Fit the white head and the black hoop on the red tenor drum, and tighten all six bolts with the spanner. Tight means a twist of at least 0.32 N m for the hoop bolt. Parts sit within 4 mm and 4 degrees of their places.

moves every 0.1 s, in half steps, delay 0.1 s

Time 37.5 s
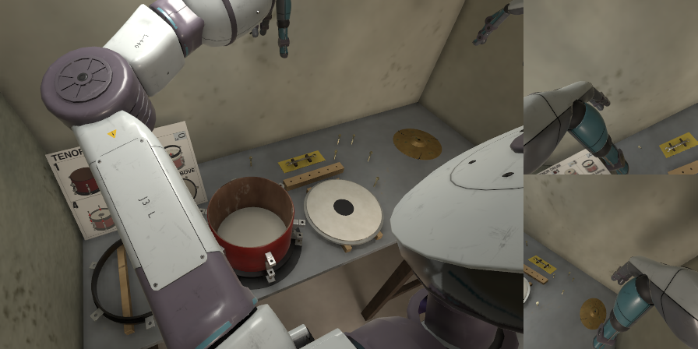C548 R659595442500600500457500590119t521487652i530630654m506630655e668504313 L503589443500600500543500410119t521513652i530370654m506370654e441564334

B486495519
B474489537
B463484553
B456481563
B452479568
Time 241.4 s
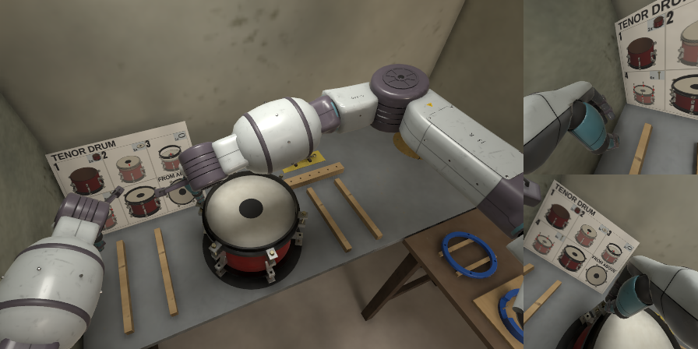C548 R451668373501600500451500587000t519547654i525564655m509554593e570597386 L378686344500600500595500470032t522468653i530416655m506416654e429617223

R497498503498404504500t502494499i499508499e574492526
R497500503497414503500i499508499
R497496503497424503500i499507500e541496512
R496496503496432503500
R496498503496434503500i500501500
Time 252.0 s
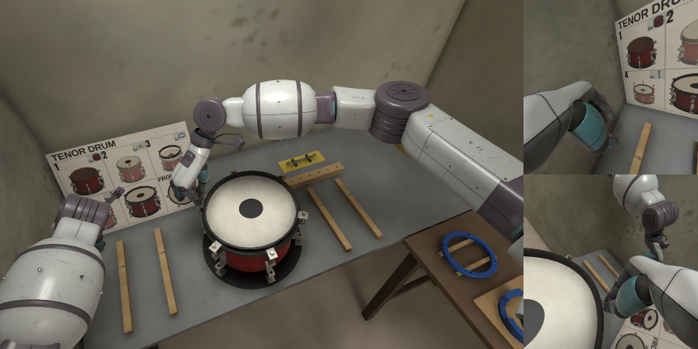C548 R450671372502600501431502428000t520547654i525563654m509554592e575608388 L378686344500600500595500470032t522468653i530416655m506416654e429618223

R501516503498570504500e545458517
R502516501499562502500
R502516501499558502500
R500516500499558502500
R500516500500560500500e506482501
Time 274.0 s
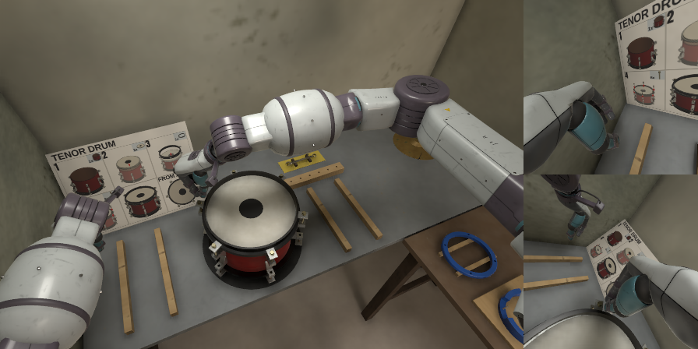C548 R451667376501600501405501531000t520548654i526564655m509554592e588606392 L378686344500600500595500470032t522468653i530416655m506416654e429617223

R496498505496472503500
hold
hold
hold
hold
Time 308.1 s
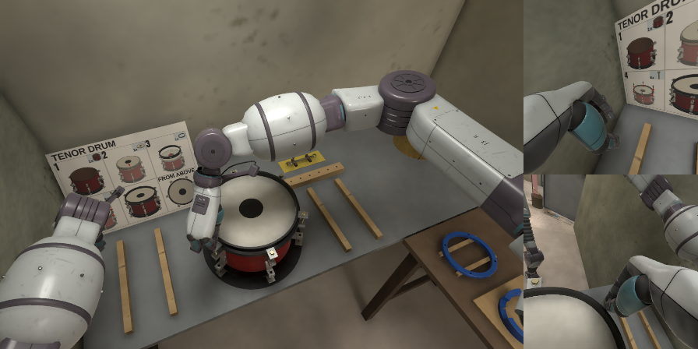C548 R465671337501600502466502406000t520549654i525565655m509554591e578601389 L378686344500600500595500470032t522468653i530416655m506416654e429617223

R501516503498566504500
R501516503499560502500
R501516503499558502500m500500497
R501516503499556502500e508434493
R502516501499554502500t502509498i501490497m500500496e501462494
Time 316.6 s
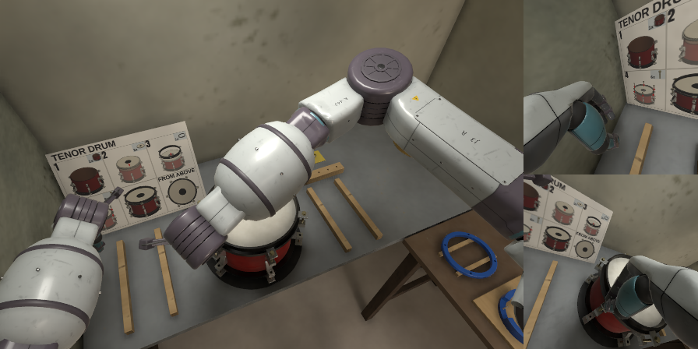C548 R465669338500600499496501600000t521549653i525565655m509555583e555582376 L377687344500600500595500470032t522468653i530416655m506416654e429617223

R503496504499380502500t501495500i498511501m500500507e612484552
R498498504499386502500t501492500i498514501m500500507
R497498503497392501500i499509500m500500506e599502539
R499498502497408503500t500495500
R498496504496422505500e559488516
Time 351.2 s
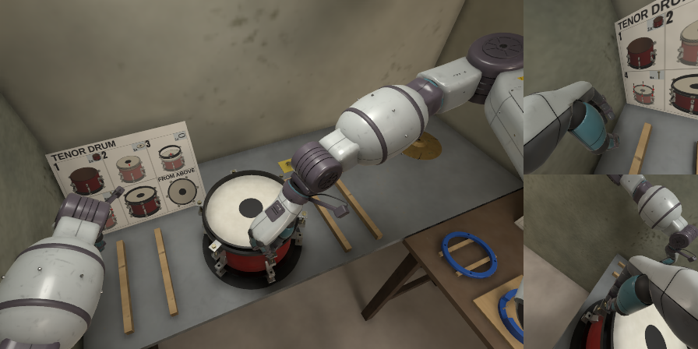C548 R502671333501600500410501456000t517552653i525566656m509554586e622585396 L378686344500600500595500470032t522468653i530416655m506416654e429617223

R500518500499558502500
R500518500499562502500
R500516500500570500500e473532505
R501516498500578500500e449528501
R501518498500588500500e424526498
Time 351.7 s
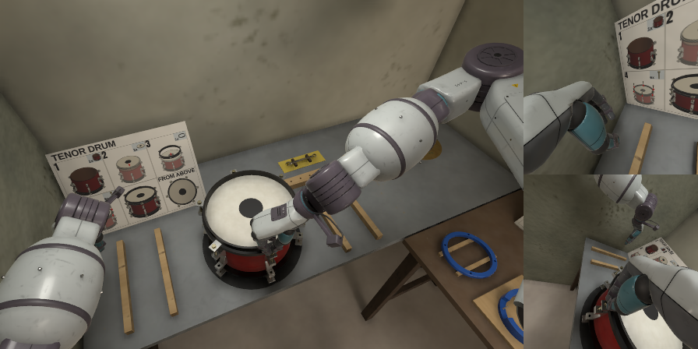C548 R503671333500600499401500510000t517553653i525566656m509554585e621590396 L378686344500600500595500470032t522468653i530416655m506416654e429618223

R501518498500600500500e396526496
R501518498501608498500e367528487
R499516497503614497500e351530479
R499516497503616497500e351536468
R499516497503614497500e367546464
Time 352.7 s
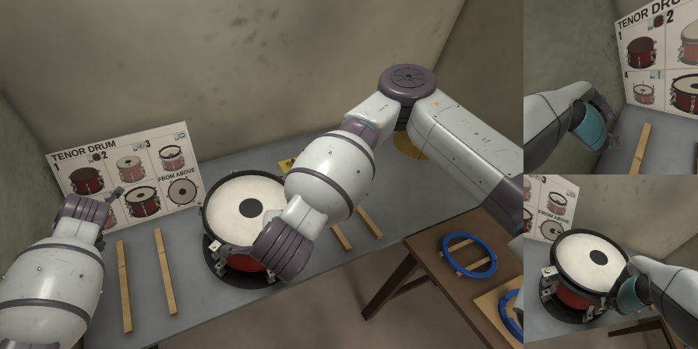C548 R503670333499600499513501599000t517553653i525566655m509554585e575596388 L378686344500600500595500470032t522468653i530416655m506416654e429617223

R504490502500422500500t503501500m500500502e570456519
R504494502500406500500t503499500i500502501m500500503e599472529
R500496504499392502500t503495500i499507501m500500505e626480528
R500496504499388502500t503492499i498513501m500500505
R500496504499392502500t502492499i499509499e639496518
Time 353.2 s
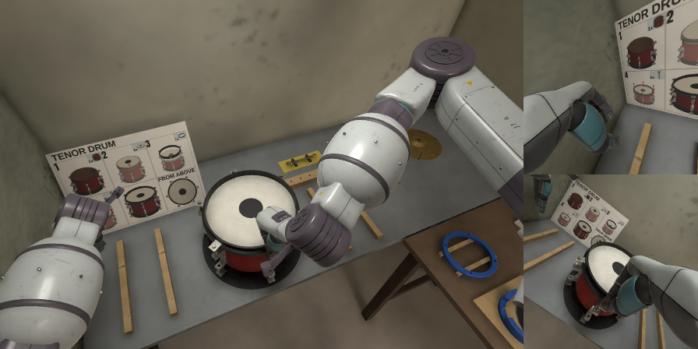C548 R503668333501600500445500584000t520549654i525567656m509554589e593585393 L378686344500600500595500470032t522468653i530416655m506416654e429617223

R501498503497400503500i499505499
R497498503497412503500t500497500i500502499e598496503
R497498503497420503500
R495498502497426503500t500503500i500497500
R497500501496434500500t500505500i500496500e524466496
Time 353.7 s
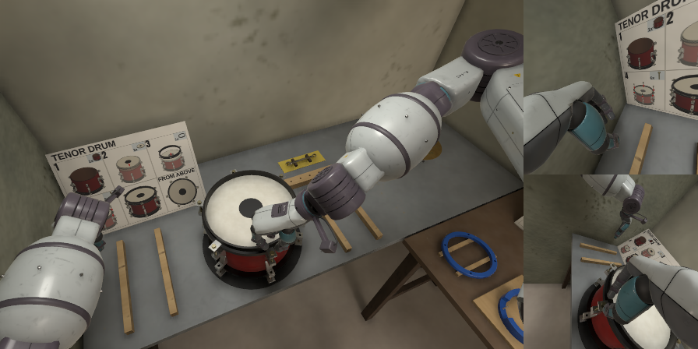C548 R503667334501600501402501520003t521541653i524576655m509554593e619582395 L378686344500600500595500470032t522468653i530416655m506416654e429616223

R495498502497442501500t500505500e505454494
R495496502497446501500t500504500i501495500
R492492503497448501500t500504500i501496500
R496500500497448501500t500504500i501496500e491526505
R496500498497446501500t500504500i500495500e497564512
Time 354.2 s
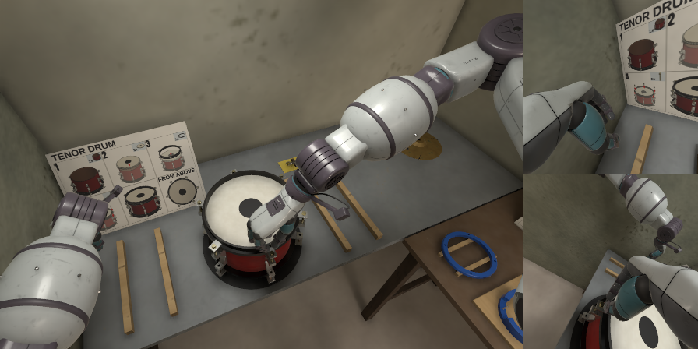C548 R502667334500600501408501461000t521547653i525570655m509554593e621575394 L378685344500600500595500470032t522468653i530416655m506416654e429617223

R496498498498444499500t500501500i500498500
R496498500498442499500t500504499i500496499m500500499
R495502496498438499500t501509497i502491497m500500496
R494500493498426499500t501513496i502488496
R494498493499414497500m500500496e423538500
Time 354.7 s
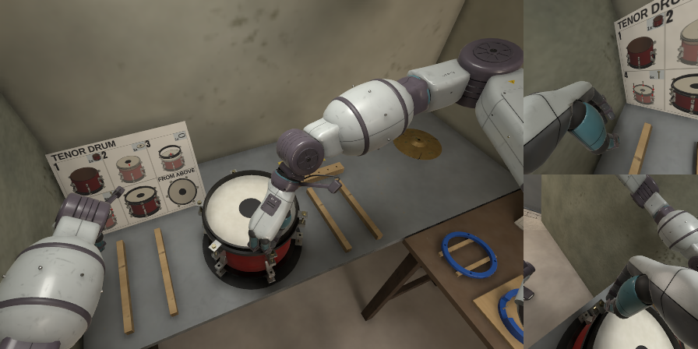C548 R501667334500600500439500421000t521550653i525566655m509554591e617589396 L378686344500600500595500470032t522468653i530416655m506416654e429617223

R494500493501402498500m500500496e400528493
R495498491501390498500i502489496m500500496e383520485
R497496488501382498500m500500496e374512477
R500496487502378496500m500500496e371502469
R501498489502408496500m500500496e403498472
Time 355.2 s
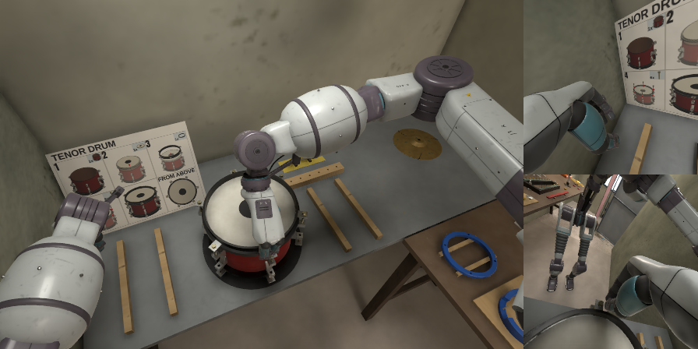C548 R501666332498600499525500403000t521551653i525566655m509554585e593596394 L378686344500600500595500470032t522468653i530416655m506416654e429617223

R501498494502456496500m500500496
R501498498504488497500m500501497
Rm500501498
R501500503
Rm500501499
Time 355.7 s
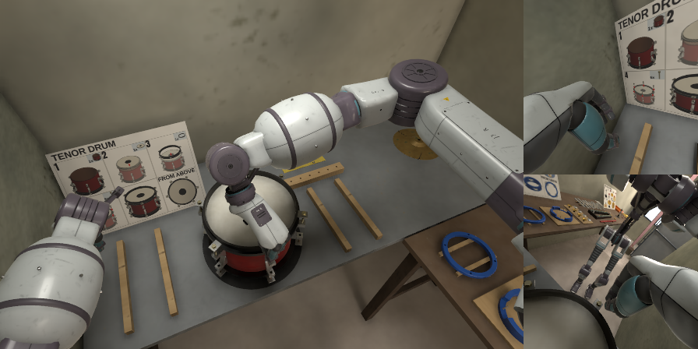C548 R501666330500600500563500422000t521551653i525566655m509555579e581596390 L378686344500600500595500470032t522468653i530416655m506416654e429617223

hold
hold
hold
R503502504
R509514509
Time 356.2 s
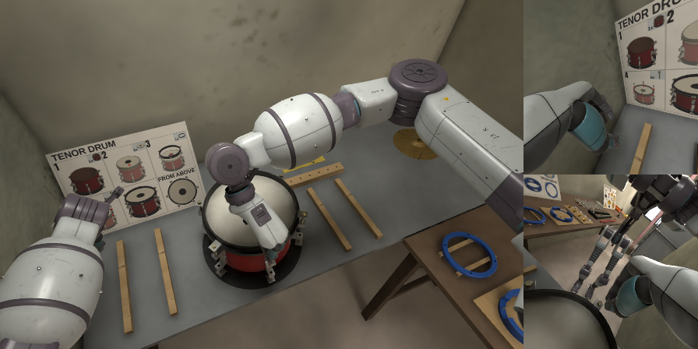C548 R501666330500600500562500422000t521551653i525566655m509556579e581596390 L378686344500600500595500470032t522468653i530416655m506416654e429617223

R516526512
R513532510500506500500
R505528504500518500500e519512507
R500518500500556500500e551506515
R500518500500596500500e587504523
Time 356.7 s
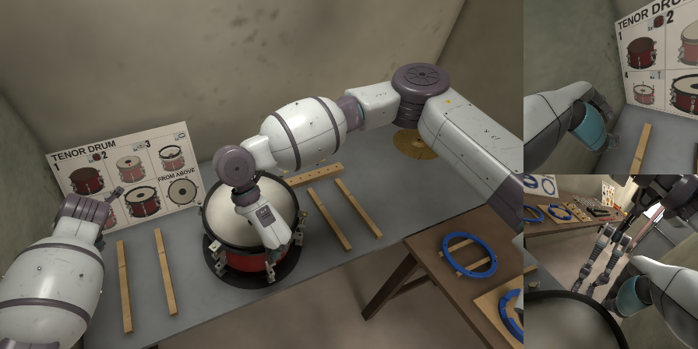C548 R503671332500600500558500418000t521551653i525565655m509556579e584598391 L378686344500600500595500470032t522468653i530416655m506416654e429617223

R499518502499618502500e614502524
R498516504497618501500e619496520
R498516504497606503500e605488511
R498516504497594503500e588480506
R498516504498586504500e570472502
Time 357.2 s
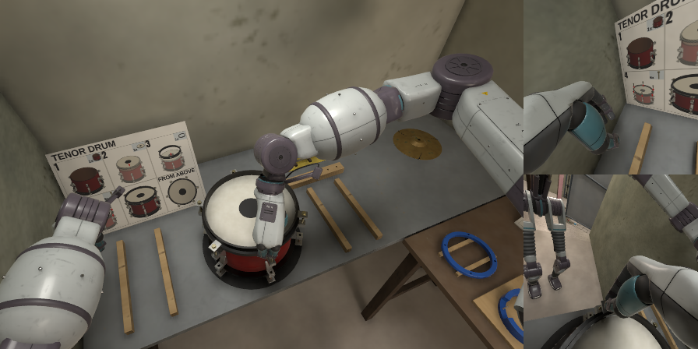C548 R503671332501600501469502405000t521551653i525565655m509556579e609595396 L378686344500600500595500470032t522468653i530416655m506416654e429617223

R499516502498572504500e549472499
R499516502498562504500e537470497
R499516502499556502500e528478497
R499516502499556502500e521492499
R499518502499556502500
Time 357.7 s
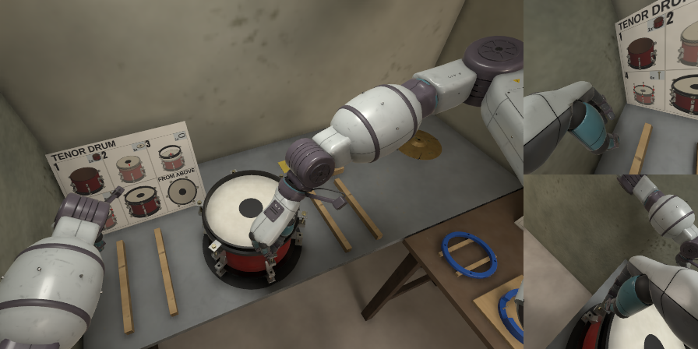C548 R503671333501600500421501438000t521551653i525565655m509556579e621586396 L378686344500600500595500470032t522468653i530416655m506416654e429617223

R501518503500558500500
R499518502500558500500
R499518502500558500500
R501516503500564500500
R501516503502574501500e467534505
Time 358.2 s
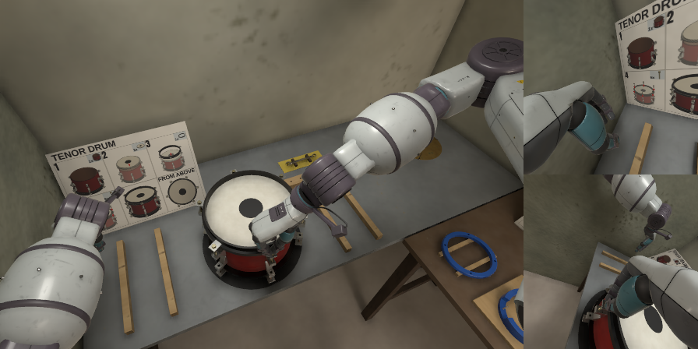C548 R503671333501600500401501490000t520551653i525565655m509556579e623588396 L378686344500600500595500470032t522468653i530416655m506416654e429617223

R499518502502582501500e444528502
R499518502502594501500e414526500
R501518503503604499500e383524492
R501518503503612499500e362526484
R499518502504616497500e353532476
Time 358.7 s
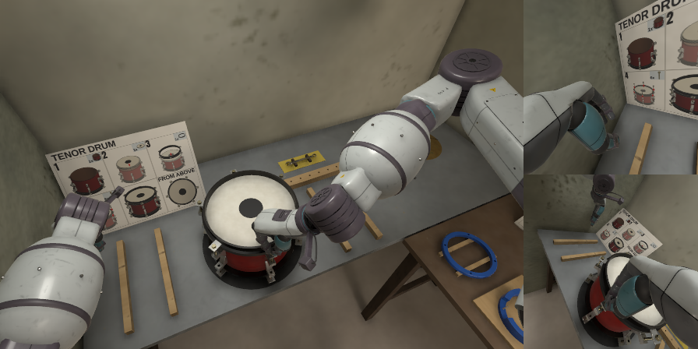C548 R503671333499600498422501562000t520552653i525566655m509556579e607593396 L378686344500600500595500470032t522468653i530416655m506416654e429617223

R500518500502616496500e359542467
R500518500504612497500e378548468
R502512501504592495500e404520469
R499498502504550495500e441476479
R499490502503504495500e480434491
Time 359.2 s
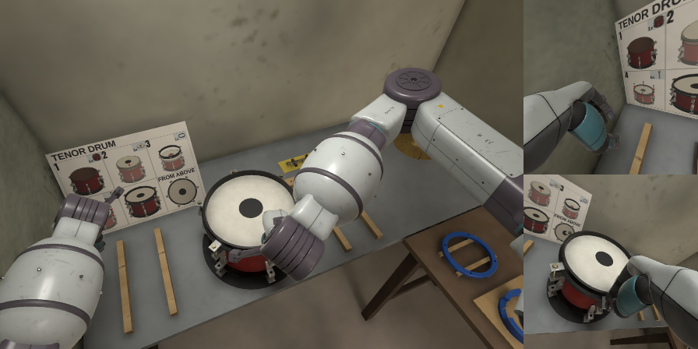C548 R503671333498600499507502600000t520551653i525565655m509556579e578601389 L378686344500600500595500470032t522468653i530416655m506416654e429617223

R501486503501460498500e518428499
R501486503502432501500e550440510
R504492502500416500500t502510496i501490496m500500501e580464522
R501496503500400500500t502503498i500497498m500499505e612476530
R500496504499390502500t501494500i499506500m500500507
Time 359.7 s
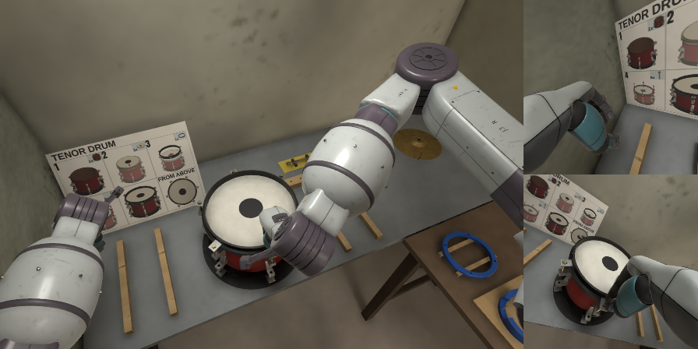C548 R503668333500600500473500596000t520551653i525565655m509556579e584587390 L378686344500600500595500470032t522468653i530416655m506416654e429617223

R500496504499390502500t501490501i499510501m500498510e645494525
R500496504497396501500i499509501m500500508e636494517
R499496502497404503500m500500507
R497498501497414503500m500500504e588492501
R495500502497422503500t500502500i500499500
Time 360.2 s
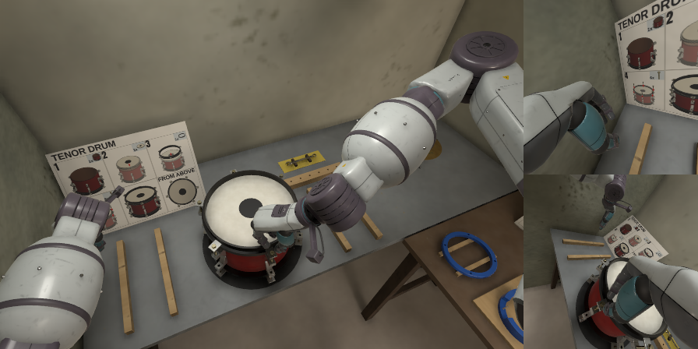C548 R503668334502600501407501536003t521541653i524575655m509555591e615584395 L378686344500600500595500470032t522468653i530416655m506416654e429617223

R495498502497430503500t500506500i500495500e539478496
R497502501495438502500i501494500e520464494
R495496502497444501500t500506500i501493500
R493492501497446501500t500505500i501493500
R496502498498448499500t500505500
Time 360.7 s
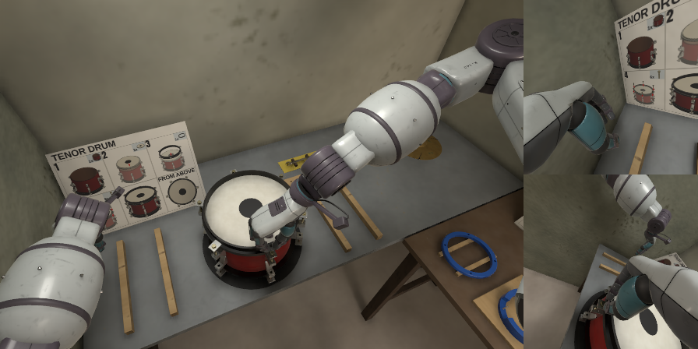C548 R503668334501600501402501480000t521546653i524571655m509554593e622576394 L378686344500600500595500470032t522468653i530416655m506416654e429617223

R494498499497446501500t500504499i500495499m500500499e494544508
R494496499497444501500t501509497i502491497m500500497e494572513
R498500499498444499500t501509497i502490497m500499496
R496498498498444499500t501511496i502488496m500500496
R495500496498434499500t501513496i502487496m500500496
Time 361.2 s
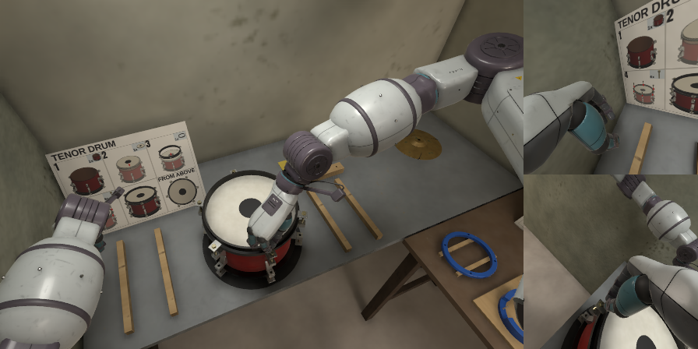C548 R501667334500600501426500433000t521550653i525565655m509554590e620585396 L378686344500600500595500470032t522468653i530416655m506416654e429617223

R494500493498420499500t501512496i501488496m500500496e437542502
R494500493501410498500t501509497i501491497m500500496e418532497
R493498490501396498500t501503500i500499500e392524490
R497500488501384498500i500499500m500500502e376518482
R498498486502378496500t501503499i500501500m500500505e369508474
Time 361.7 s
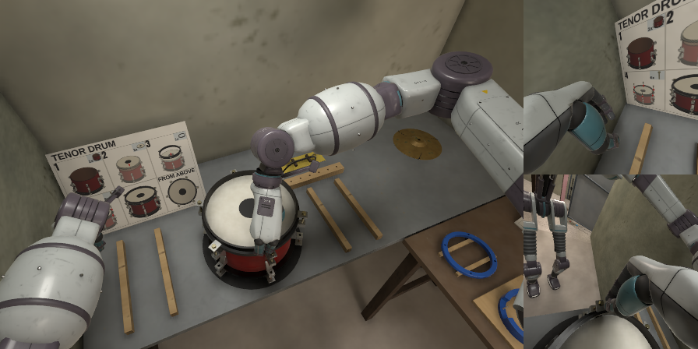C548 R501667333499600500491500400000t521549654i525564655m509554584e603595395 L378686344500600500595500470032t522468653i530416655m506416654e429617223

R500496485502386496500t500503499m500500506e382500469
R501496489502426496500t501508497i501492497e422496477
R502498496t501513496i502486496m500500498
Rt502514496i503486496m500500496
Rt502513496i502486496
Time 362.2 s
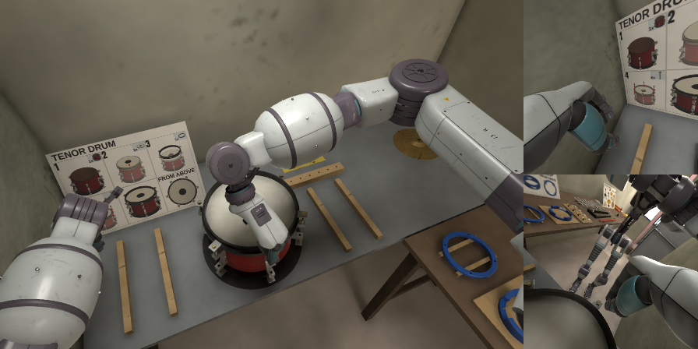C548 R501666330499600499562500422000t521551653i525566655m509554590e581596390 L378687344500600500595500470032t522468653i530416655m506416654e429617223

R500500500501500498500t501506498i501494498m500500496
Rt500501500i499500500m500500499
Rt501505499i501495499m500500502
R506510505t501508497i501491497m500500502
R516524514t501507498i501492498m500500501
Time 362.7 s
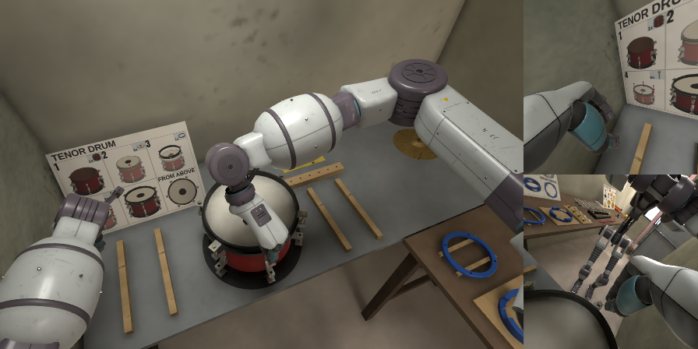C548 R501666330500600500562500422000t520550654i525566656m509554585e581596390 L378686344500600500595500470032t522468653i530416655m506416654e429617223

R516532514500504500500t502507498
R507530508500512500500t502508498i501492498m500500498
R500520500500548500500t501502500i500499500m500500501e545506512
R500518500500590500500m500500503e583502521
R501518503500614500500t502506498i501496499m500500505e612502525
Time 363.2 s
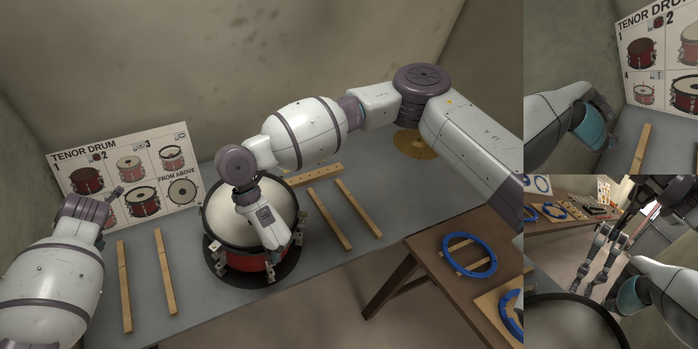C548 R503671332500600500556500417000t520550654i525565655m509554586e587599392 L378686344500600500595500470032t522468653i530416655m506416654e429617223

R502518505499620502500t502513496i502487496m500501500e620498521
R500518504497610503500t503509498i502490497m500500497e610490514
R501516503497596503500e590482506
R501516503497586503500e576476502
R501518503496574503500e554472498
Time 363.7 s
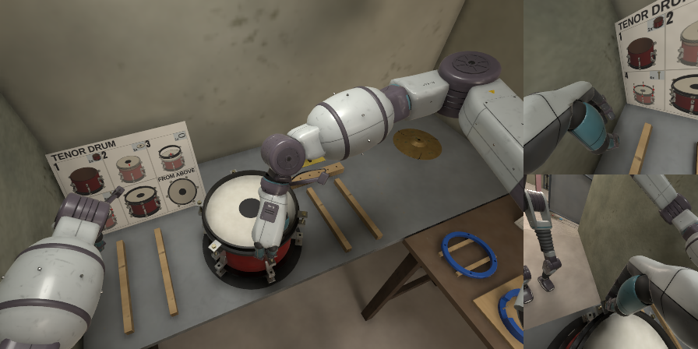C548 R503671332501600501457502410000t518551654i525566655m509554587e612594396 L378686344500600500595500470032t522468653i530416655m506416654e429618223

R501518503499564502500
R502516501499558502500
R502518501499556502500e523492498
R502518501499556502500e518506499
R502518501500556500500
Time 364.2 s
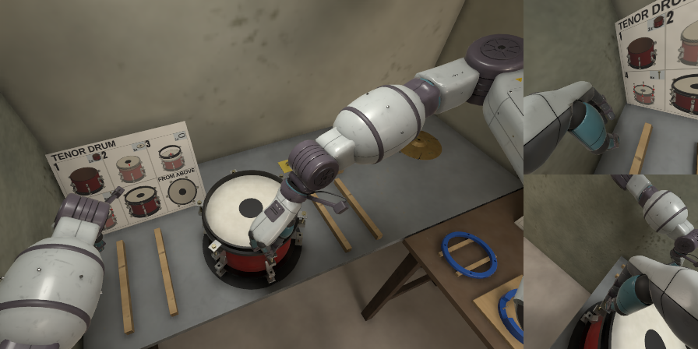C548 R502671333500600500416501445000t519551654i526565655m509554586e622585396 L378686344500600500595500470032t522468653i530416655m506416654e429617223

R502518501500556500500
R501518503500558500500
R501518503500564500500
R501518503500574500500e470536504
R502518501500580500500e448528502
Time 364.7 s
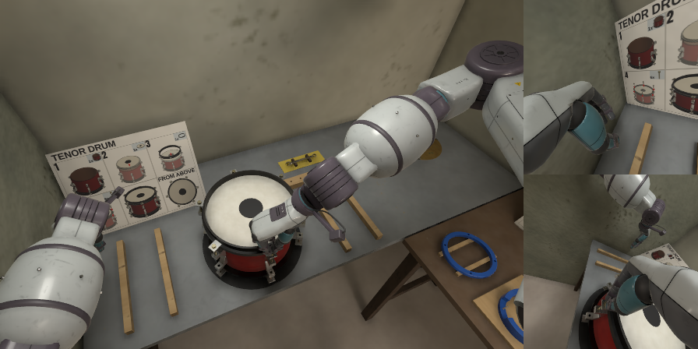C548 R503671333501600500400501499000t518552654i526566655m509554586e622590396 L378686344500600500595500470032t522468653i530416655m506416654e429617223

R500518500500590500500e422522501
R500518500502602501500e390526495
R500518500503610499500e365528486
R500518500503616497500e352532477
R500518500502616496500e356540468
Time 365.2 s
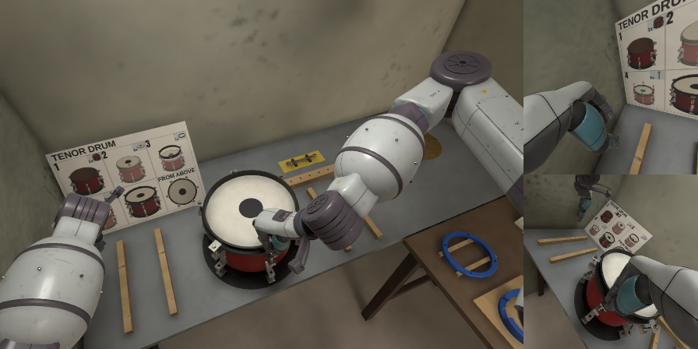C548 R503671333499600498433501574000t518552654i526565655m509554586e602595395 L378686344500600500595500470032t522468653i530416655m506416654e429617223

R500518500503612497500e375548466
R500514500504598495500t504507498e396528467
R498500499504560495500t503499500i499501500e433482478
R499488497502516496500m500500503e469438486
R500482500503468499500m500500504e510422498
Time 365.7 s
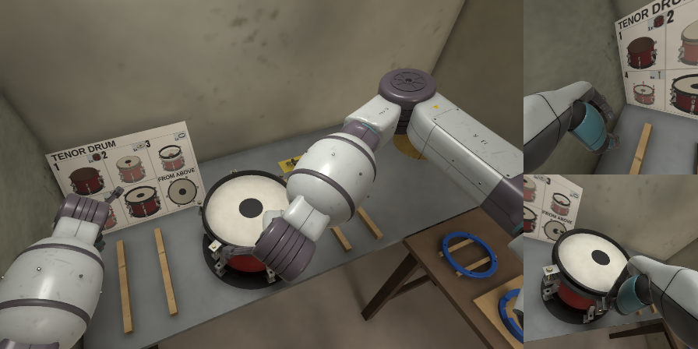C548 R503671334499600499513501599000t517553653i526563655m509554586e576600389 L378687344500600500595500470032t522468653i530416655m506416654e429617223

R504486502503436499500m500500505e547440513
R504492502501418498500e577462525
R503494503498404499500t504500500i499505501m500500502e605474527
R500494504497392501500t504495499i498513502m500500502e634480529
R501496503499390502500t504493499i499507499
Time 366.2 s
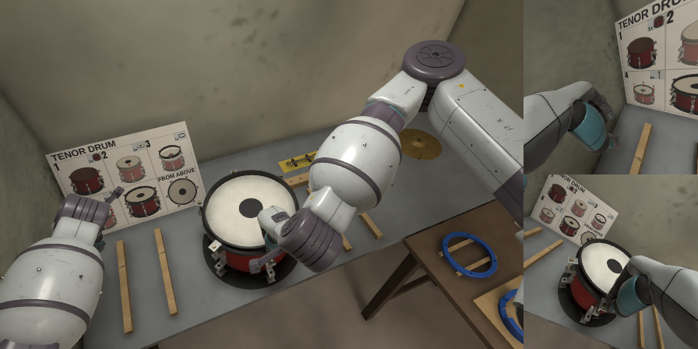C548 R503668334501600500459500591000t517548654i525563654m509554591e588586392 L378686344500600500595500470032t522468653i530416655m506416654e429617223

R501498503498394504500t503493499i498512500e639500518
R498496504497402503500
R498496504496412503500e598496503
R497498503497420503500i500502500
R497498503495428502500t500503500i500497500e546478495
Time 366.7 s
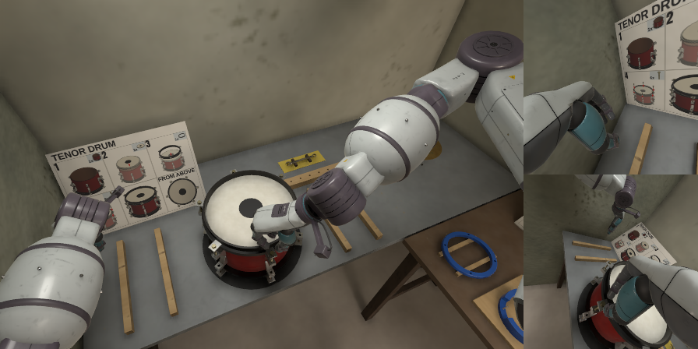C548 R503668334502600501403501524003t521541653i524575655m509554593e617583395 L378686344500600500595500470032t522468653i530416655m506416654e429617223

R496498500495438502500t500504500i500496500e520460494
R495496502496444503500i500496500
R498504499498446499500t501503500i501495500
R492492503497448501500t500503500i500495500
R494496499497446501500e491524505
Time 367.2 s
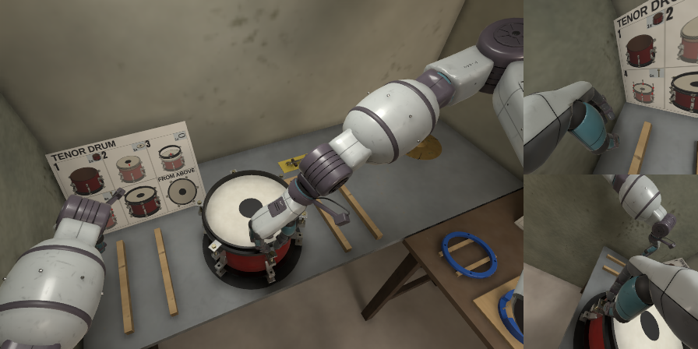C548 R502668334501600501405501468000t521544653i524571655m509554593e622576394 L378686344500600500595500470032t522468653i530416655m506416654e428618223

R496500498497444501500t500503501i501495500e490568511
R496498500498444499500t500503501
R498504499498444499500t500504500
R495498497498436499500t500502499i500497499
R494498493499424497500t501506498i501494498m500500499e437540502
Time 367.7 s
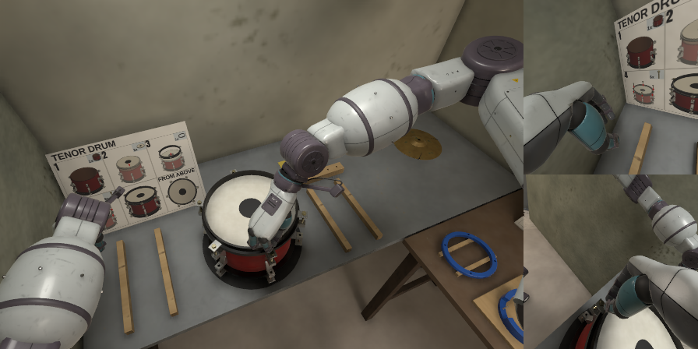C548 R501667334500600500432500427000t521548654i525566655m509554593e619587396 L378686344500600500595500470032t522468653i530416655m506416654e429617223

R493498490501412498500t501510497i501489497m500500496e419532498
R493498490501400498500t501513496i502487496e396526491
R496500489499386497500m500500496e381520485
R500500487499380497500t501508498i501493498m500500496e372512476
R501496487502380496500t501509498i501493498m500500496e377500469
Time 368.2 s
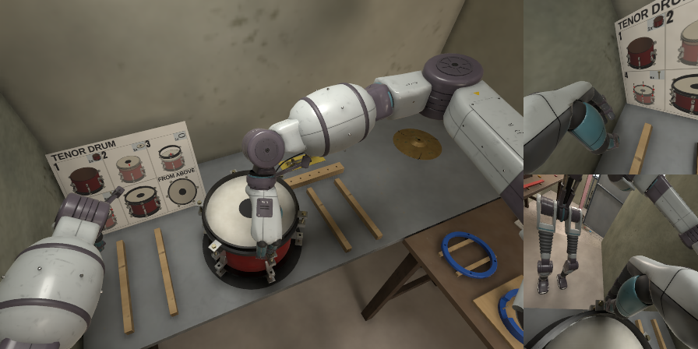C548 R501667332499600500508500400000t521549653i525563655m509554589e598596395 L378687344500600500595500470032t522468653i530416655m506416654e429618223

R502496490503416497500t501509497m500500496e412498475
R501498494502464496500t501507498i501495498m500500497e458498487
R503498499502492496500t501503499i500499500m500500501
Ri500501500m500500504
Rt501503499i500501500m500500506
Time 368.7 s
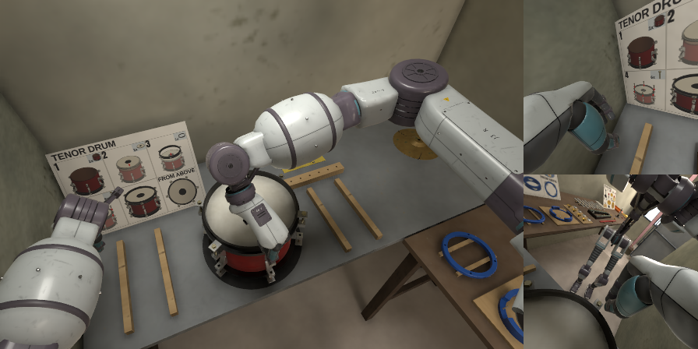C548 R501666330500600499562500422000t521548654i525563655m509554584e581596390 L378686344500600500595500470032t522468653i530416655m506416654e429617223

R499504502t501505499i500499500m500500505
R508516506t501504499m500500504
R516528512500502500500t501505499
R515532511500508500500t501510497i501492497m500500498
R506526507502522501500t501512496i502489496m500500496
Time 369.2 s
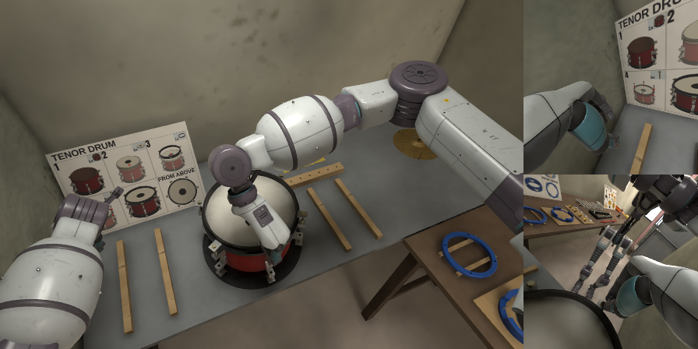C548 R502668331500600500563500422000t521549654i525565655m509554591e583598391 L378686344500600500595500470032t522468653i530416655m506416654e429617223

R500518500502560501500t502513496i502488496e553506514
R499518502500598500500t502513496i502487496m500500496e591502522
R498516504497616501500m500500496e617498524
R500516504497618501500t502511497i502490497m500500496e615496518
R497516505498606504500t502503499i500498499m500501497e605486511
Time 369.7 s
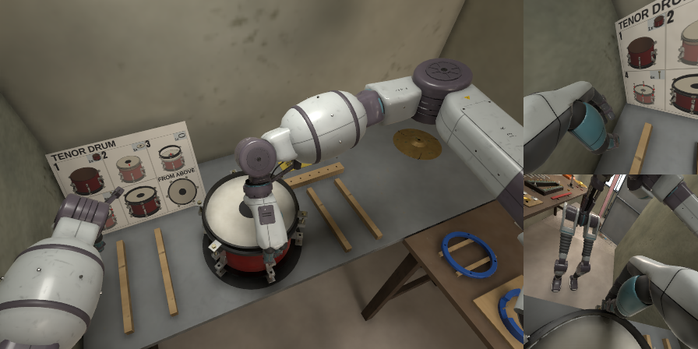C548 R503671332501600501506501400000t520550653i525564655m509554585e599597395 L378687344500600500595500470032t522468653i530416655m506416654e429618223

R498516504498594504500i500499500m500500502e588480506
R500516504498584504500t503507498i501494498m500500504e568472501
R500516504496572503500t502511497i502487496m500500501e554468498
R500516504498562504500t502507498i502491497
R500516504499558502500i501491497
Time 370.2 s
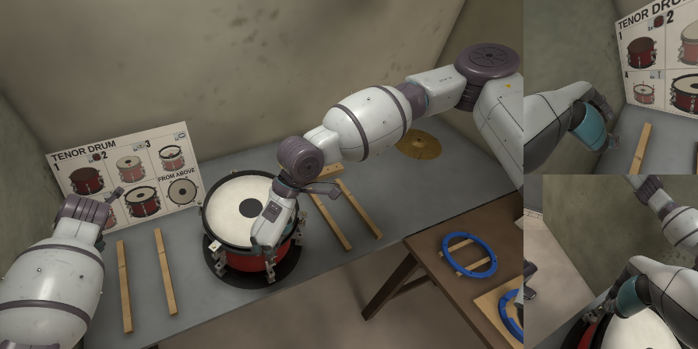C548 R503671332501600500431501428000t520550653i525565655m509554586e618589396 L378687343500600500595500470032t522468653i530416655m506416654e429618223

R501516503500556500500i501494498e520492500
R500516504500556500500t502508498i501491497e515508500
R500516504500558500500t502507498e510516502
R500516504502558501500
R503516503502558501500
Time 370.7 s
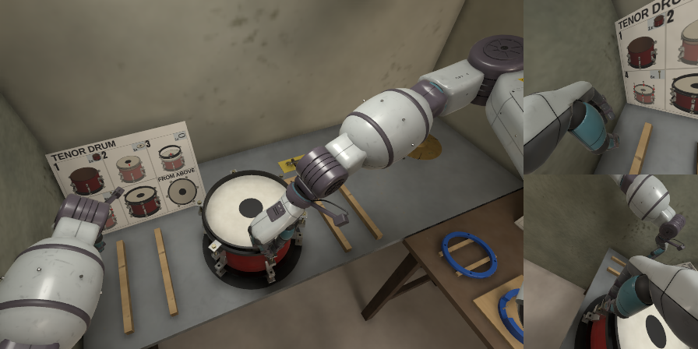C548 R502671333501600499404501471000t520550653i525564655m509554584e623586396 L378685344500600500595501470032t522468653i530416655m506416654e429617223

R501516503502568501500
R501516503500578500500e464532505
R503516504502584501500e441526503
R501516503503592499500e412524499
R501516503503600499500e383526490
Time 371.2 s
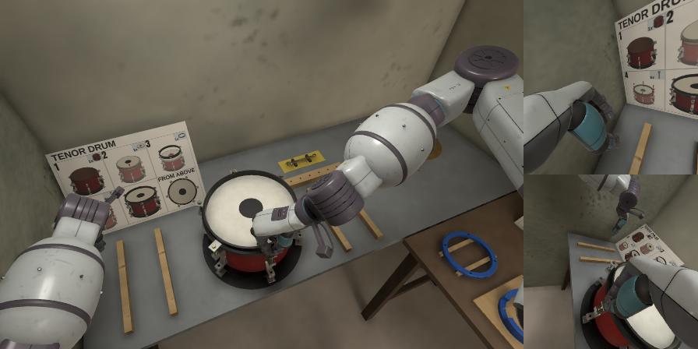C548 R503671333500600499404500526000t519550653i525565655m509554584e616592396 L378686344500600500595500470032t522468653i530416655m506416654e429618223

R501516503503608499500e364524483
R502516501502616496500m500500501e353532474
R502516501502616496500e359540466
R503516499504610495500e379546466
R503510499504588495500e406516470
